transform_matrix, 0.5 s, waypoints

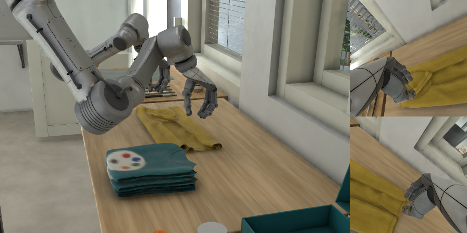R 564 -159 118, -18 1 -98, 98 -1 -18, 21, tips 15 32 134, 25 69 136, 7 69 135, -11 70 131. L 505 115 121, -16 -5 -99, -93 -33 17, 24, tips 15 -31 134, 25 -71 135, 7 -71 135, -11 -71 132. Base. Camera 162 -1327 532, 26 91 -33, 96 -27 1
right matrix: 0.010 0.984 -0.176 0.564 1.000 -0.009 0.006 -0.159 0.005 -0.176 -0.984 0.118; gripper: 0.021; thumb: 0.015 0.032 0.134; index: 0.025 0.069 0.136; middle: 0.007 0.069 0.135; ring: -0.011 0.070 0.131
left matrix: 0.331 -0.930 -0.162 0.505 -0.944 -0.327 -0.052 0.115 -0.005 0.170 -0.985 0.121; gripper: 0.024; thumb: 0.015 -0.031 0.134; index: 0.025 -0.071 0.135; middle: 0.007 -0.071 0.135; ring: -0.011 -0.071 0.132
base: 0.000 0.000 0.000

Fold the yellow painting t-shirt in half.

right matrix: 0.010 0.984 -0.177 0.564 1.000 -0.010 -0.004 -0.153 -0.005 -0.177 -0.984 0.119; thumb: 0.016 0.033 0.135; index: 0.025 0.070 0.136
left matrix: 0.332 -0.929 -0.162 0.505 -0.943 -0.327 -0.059 0.122 0.002 0.173 -0.985 0.120; index: 0.025 -0.071 0.136
base: 0.000 0.044 0.000
